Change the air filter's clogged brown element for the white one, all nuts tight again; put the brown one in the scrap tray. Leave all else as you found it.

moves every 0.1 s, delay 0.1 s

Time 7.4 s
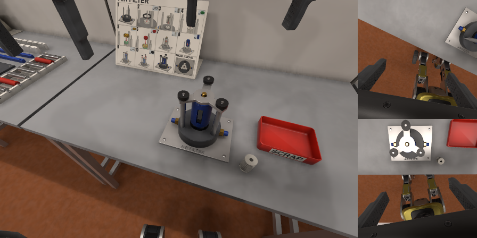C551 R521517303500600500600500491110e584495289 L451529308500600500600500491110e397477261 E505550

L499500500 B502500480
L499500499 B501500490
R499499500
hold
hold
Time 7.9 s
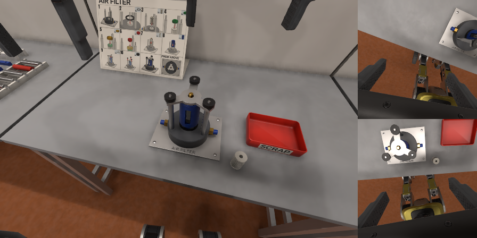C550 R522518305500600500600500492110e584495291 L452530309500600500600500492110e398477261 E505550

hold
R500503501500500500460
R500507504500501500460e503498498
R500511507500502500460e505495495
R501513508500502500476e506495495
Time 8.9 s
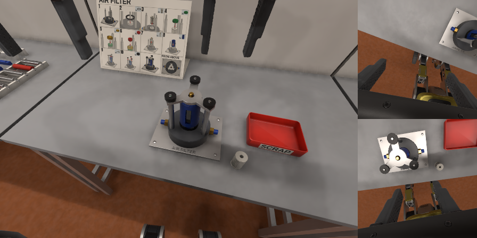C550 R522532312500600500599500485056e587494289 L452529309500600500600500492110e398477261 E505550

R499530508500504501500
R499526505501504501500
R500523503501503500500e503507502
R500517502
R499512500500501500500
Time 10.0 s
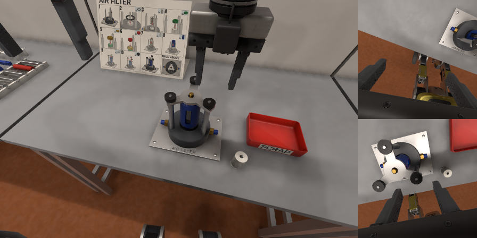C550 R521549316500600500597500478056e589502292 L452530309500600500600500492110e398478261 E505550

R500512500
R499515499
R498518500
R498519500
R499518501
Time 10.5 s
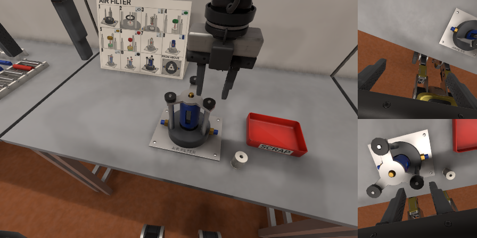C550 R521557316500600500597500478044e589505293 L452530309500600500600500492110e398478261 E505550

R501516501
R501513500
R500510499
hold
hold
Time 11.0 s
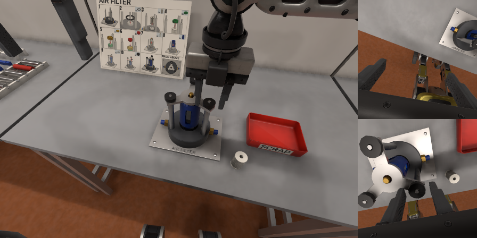C550 R521564315500600500597500478044e590509294 L452530309500600500600500492110e398478261 E505550

R500500500
hold
R500500500499500500495
hold
R500500500500500500495
hold
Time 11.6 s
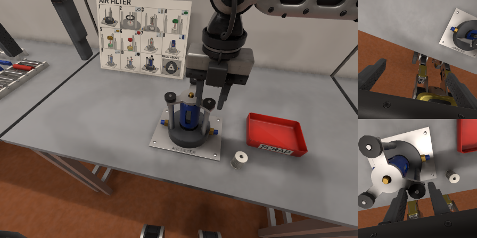C550 R521564315500600499597500478034e590509295 L452530309500600500600500492110e398478261 E505550

R500500501500500500495
hold
R500500501500500500495
hold
R500500500500500500495
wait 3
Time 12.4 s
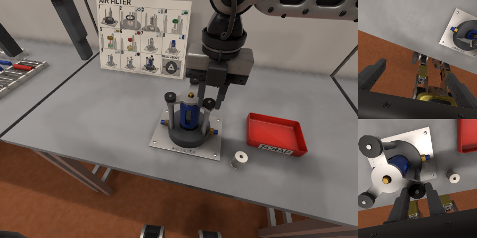C550 R521564315500600499597500478029e590509295 L452530309500600500600500492110e398478261 E505550

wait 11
R500500500500497500500
R500500500500491500500
R500500500500486500500
R500500500500484500500
R500500500500484500500
R500500500500484500500
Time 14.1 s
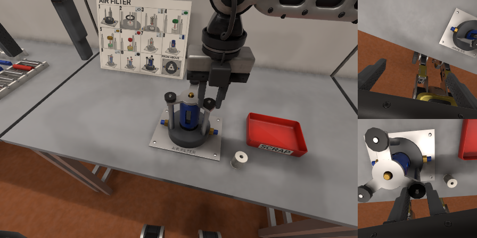C550 R521564315500600499600500495029e590510295 L452530309500600500600500492110e398478261 E505550

R499500500500484500500
R499500500500484500500
R499500500500485500500
R500500500500485500500
R500500500500484500500
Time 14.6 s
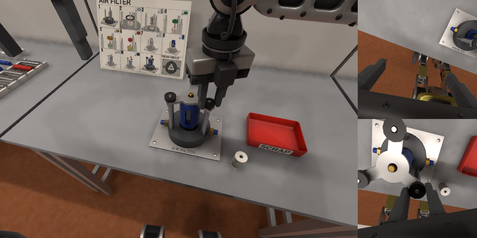C550 R521564315500600499597500524029e590512295 L452530309500600500600500492110e398478261 E505550

R500500500500484500500
R499500500500485500500
R499500500500485500500
R500500500500484500500
R500500500500484500500
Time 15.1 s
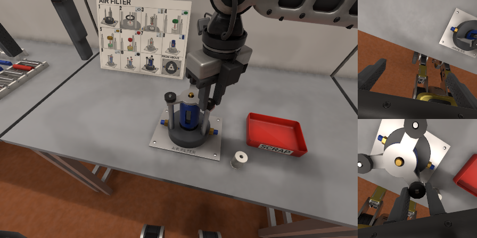C550 R521564316500600499586500551029e590513296 L452530309500600500600500492110e398478261 E505550

R500500500500485500500
R500500500500485500500
R500500500500488500500
hold
hold
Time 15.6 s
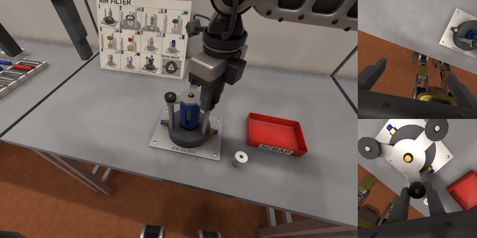C550 R521564316500600500570500571029e590514296 L452530309500600500600500492110e398478261 E505550

hold
R500500500500500500516
hold
hold
hold
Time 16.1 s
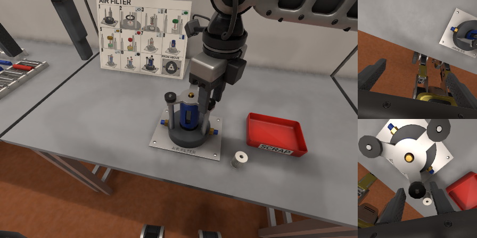C550 R521564316500600500568500573045e590515296 L452530309500600500600500492110e398478261 E505550

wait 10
R500500500500507500500
R500500500500519500500
R499500500500528500500
R499500501500531500500
R500500501500531500500
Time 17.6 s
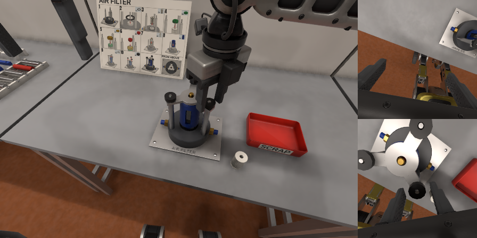C550 R521564316500600500587500549045e590514296 L452530309500600500600500492110e398478261 E505550

R500500500500531500500
R500500500500531500500
R500500500500531500500
R500500501500531500500
R500500501500531500500
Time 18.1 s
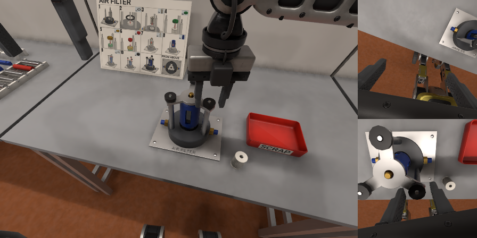C550 R521564316500600499600500493045e590513295 L452530309500600500600500492110e398478261 E505550

R500500500500531500500
R500500500500531500500
R500500500500531500500
R500500500500531500500
R499500499500531500500
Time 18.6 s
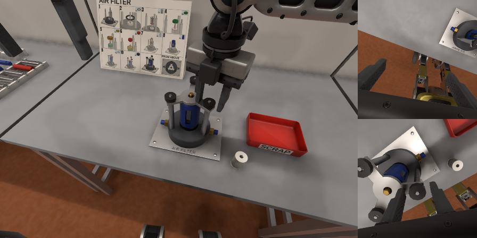C550 R521564316500600499580500440045e590511295 L452530309500600500600500492110e398478261 E505550

R499500499500531500500
R500500500500531500500
R500500501500531500500
R500500500500531500500
R500500500500531500500
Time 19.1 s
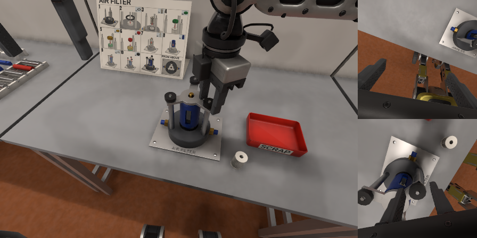C550 R521564316500600499539500408045e590509295 L452530309500600500600500492110e398478261 E505550

R500500500500531500500
R500500500500531500500
R500500500500531500500
R500499499500531500500
R500500499500531500500
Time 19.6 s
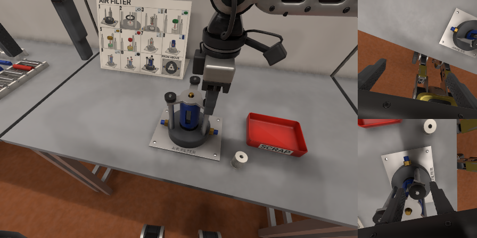C550 R521564316499600500476500403045e590507294 L452530309500600500600500492110e398478261 E505550

R500500500500531500500
R500500501500531500500
R500500501500524500500
R500500500500512500500
hold
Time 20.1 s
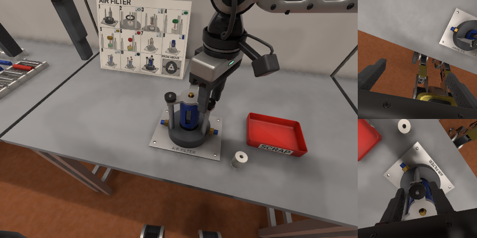C550 R521564316499600500434500425045e589505293 L452530309500600500600500492110e398478261 E505550

hold
hold
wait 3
R500500500500500500495
hold
R500500500500500500495
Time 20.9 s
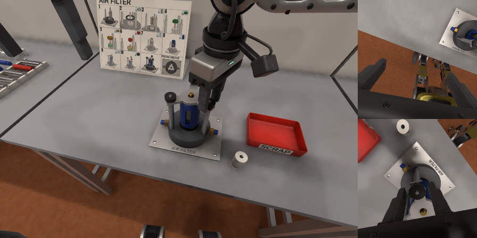C550 R521564316499600500432500427040e589505293 L452530309500600500600500492110e398478261 E505550

hold
R500500500500500500495
hold
R500500500500500500495
hold
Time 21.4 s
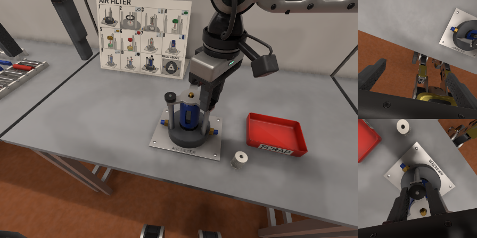C550 R521564316499600500432500427030e589505293 L452530309500600500600500492110e398478261 E505550

R500500500500500500495
hold
hold
R500500500500500500504
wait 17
R500500500500491500500
R500500500500475500500
R500500500500464500500
R500500500500461500500
R500500500500460500500
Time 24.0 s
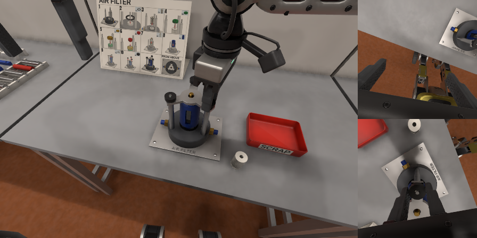C550 R521564316499600500451500413029e590507294 L452530309500600500600500492110e398478261 E505550

R500500500500460500500
R500500500500460500500
R500500500500460500500
R500500500500460500500
R500500500500460500500
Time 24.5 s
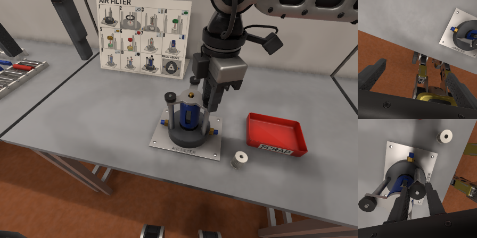C550 R521564316500600499530500405029e590511295 L452530309500600500600500492110e398478261 E505550

R500500500500459500500
R500500500500459500500
R500500500500460500500
R500500500500460500500
R500500500500460500500
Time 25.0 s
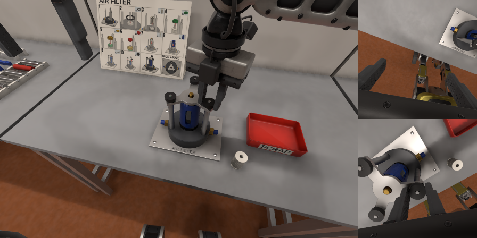C550 R521564316500600499587500451029e590515296 L452530309500600500600500492110e398478261 E505550

R500500500500460500500
R500500500500460500500
R500500500500460500500
R500500500500460500500
R500500500500460500500
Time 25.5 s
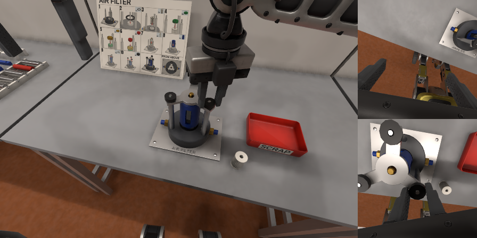C550 R521564316501600500597500523029e589518297 L452530309500600500600500492110e398478261 E505550

R500500500500459500500
R500500500500468500500
R500500500500485500500
hold
hold
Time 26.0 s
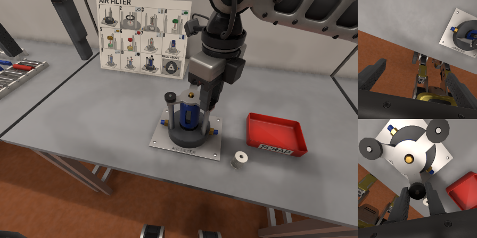C550 R521564316501600500569500573029e589520297 L452530309500600500600500492110e398478261 E505550

R500500500500500500500
hold
hold
hold
R500499500
hold
R500498499
R500500500
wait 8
R500500499
hold
hold
hold
hold
R500500500
hold
hold
R500500500500500500516
hold
hold
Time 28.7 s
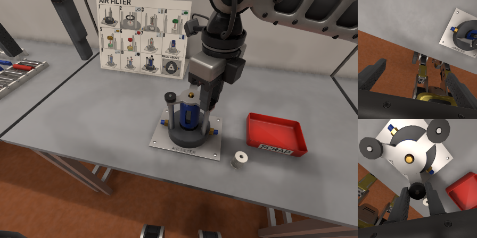C550 R521564316501600500569500573035e589520297 L452530309500600500600500492110e398478261 E505550

hold
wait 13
R500500500500507500500
R500500500500519500500
R500500500500528500500
R500500500500531500500
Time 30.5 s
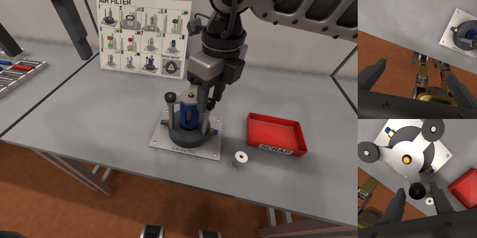C550 R521564316501600500577500563045e589519297 L452530309500600500600500492110e398478261 E505550

R500500500500531500500
R500500500500531500500
R500500500500531500500
R500500500500531500500
R500500500500531500500
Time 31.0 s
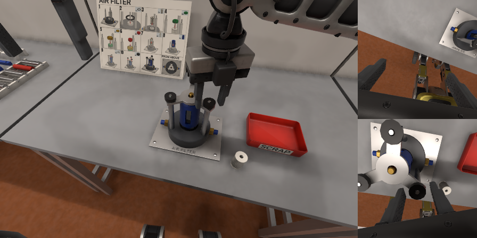C550 R521564316501600500599499516045e589518297 L452530309500600500600500492110e398478261 E505550

R500500500500531500500
R500500500500531500500
R500500500500531500500
R500500500500531500500
R500500500500531500500
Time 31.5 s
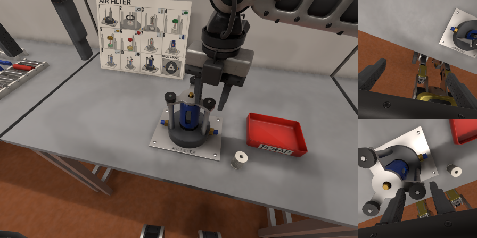C550 R521564316500600499591499460045e589517296 L452530309500600500600500492110e398478261 E505550

R500500500500531500500
R500500500500531500500
R500500500500531500500
R500500500500531500500
R500500500500531500500
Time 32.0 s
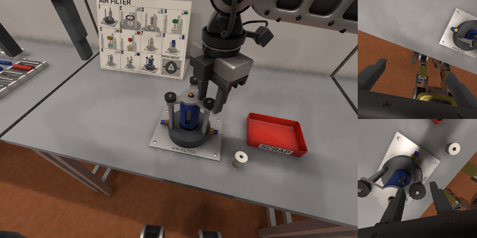C550 R521564316500600499549499413045e590516296 L452530309500600500600500492110e398478261 E505550

R500500500500531500500
R500500499500531500500
R500500500500531500500
R500500500500531500500
R500500500500532500500
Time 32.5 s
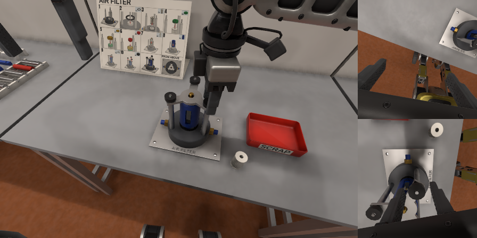C550 R521564316500600499499499400045e590514296 L452530309500600500600500492110e398478261 E505550

R500500500500531500500
R500500501500531500500
R500500501500531500500
R500500500500524500500
R501500500500512500500
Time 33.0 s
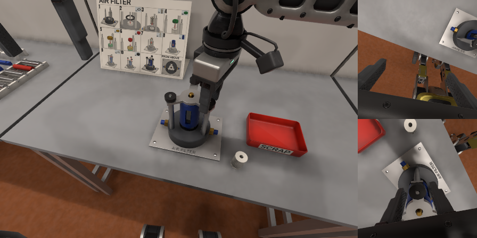C550 R521564316499600499444499417045e590513295 L452530309500600500600500492110e398478261 E505550

hold
R500500500
hold
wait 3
R500500499500500499495
hold
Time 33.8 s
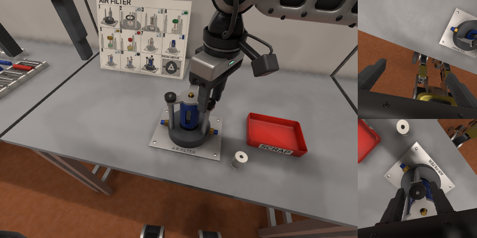C550 R521564316499600500431499427045e590513295 L452530309500600500600500492110e398478261 E505550

R500500500500500500495
hold
R500500500500500500495
hold
R500500500500500500495
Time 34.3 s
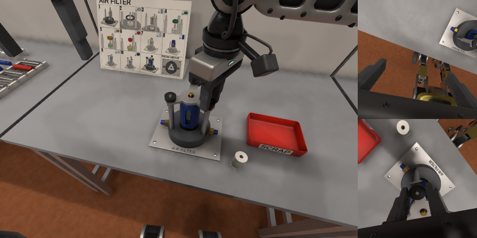C550 R521564316500600500431500427031e590512295 L452530309500600500600500492110e398478261 E505550

hold
hold
hold
R500500500500500500495
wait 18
R500500500500492500500
R500500500500477500500
R500500500500466500500
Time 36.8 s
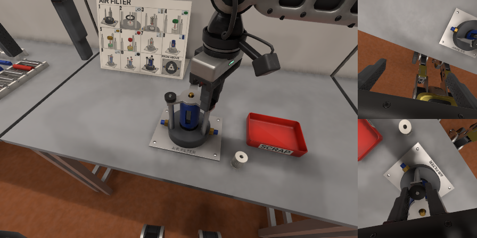C550 R521564316500600500438500421029e590513295 L452530309500600500600500492110e398478261 E505550

R500500500500463500500
R500500500500462500500
R500500500500462500500
R500500500500463500500
R500500500500463500500
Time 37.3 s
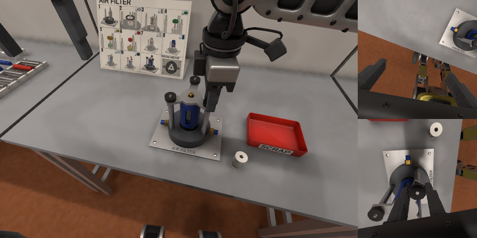C550 R521564316500600500503500400029e590515296 L452530309500600500600500492110e398478261 E505550

R500500500499462500500
R499500500499462500500
R499500500500463500500
R500500500500463500500
R500500500500462500500
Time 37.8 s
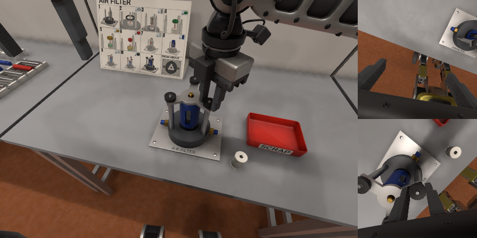C550 R521564316500600500566499425029e589518297 L452530309500600500600500492110e398478261 E505550

R500500500499462500500
R500500500499463500500
R500500500500471500500
R500500500500485500500
hold
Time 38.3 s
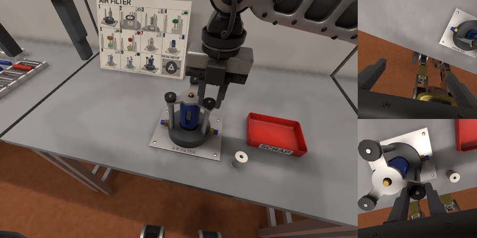C550 R521564316501600500597499476029e589520297 L452530309500600500600500492110e398478261 E505550

hold
hold
hold
R500499500500500500500
hold
R500498500
hold
R500500500
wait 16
R500500500500500500516
hold
hold
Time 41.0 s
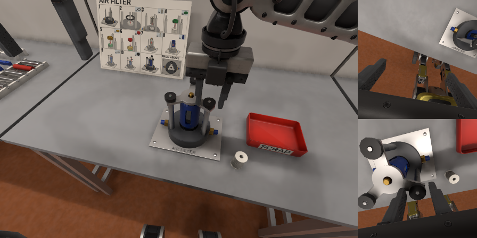C550 R521564316500600499597499478045e589520297 L452530309500600500600500492110e398478261 E505550

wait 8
R500500500500500500496
hold
R500500500500500500496
hold
R500500500500500500496
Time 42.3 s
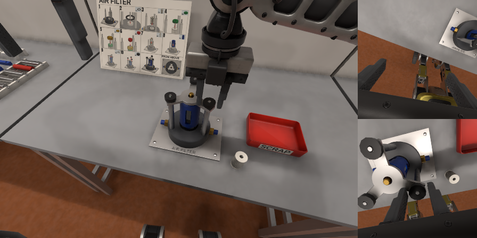C550 R521564316501600499597499478037e589520297 L452530309500600500600500492110e398478261 E505550

hold
R500500500500500500496
hold
R500500500500500500496
hold
R500500500500500500496
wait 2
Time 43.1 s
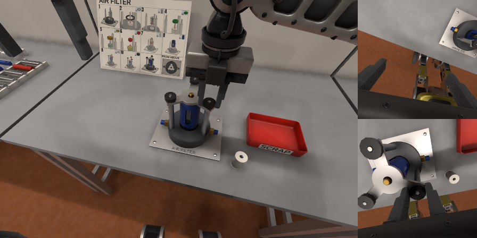C550 R521564316500600499597499478029e589520297 L452530309500600500600500492110e398478261 E505550

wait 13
R500500500500498500500
R500500500500492500500
R500500500500486500500
R500500500500484500500
R500500500500484500500
R500500500500485500500
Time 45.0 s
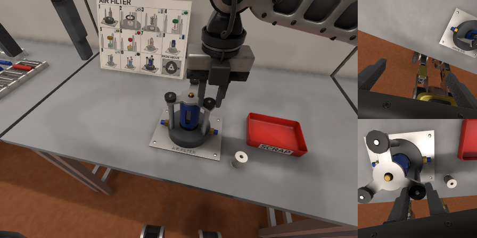C550 R521564316501600500600499491029e589521297 L452530309500600500600500492110e398478261 E505550

R500500500500485500500
R500500500500484500500
R500500500500484500500
R500500500500485500500
R500500500500485500500
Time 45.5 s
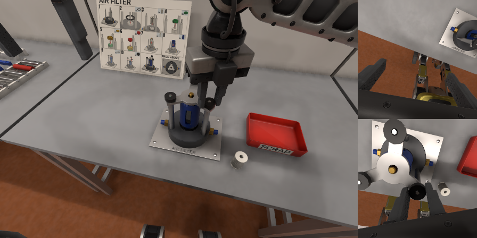C550 R521564316501600500597499523029e589522297 L452530309500600500600500492110e398478261 E505550

R500500500500484500500
R500500500500484500500
R500500500499485500500
R500500500499485500500
R500500500500485500500
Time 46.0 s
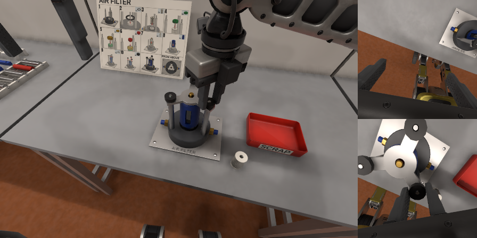C550 R521564316501600500587500550029e588522298 L452530309500600500600500492110e398478261 E505550

R500500500500484501500
R500500500500484501500
R500500500500487500500
hold
R500500500500498500500
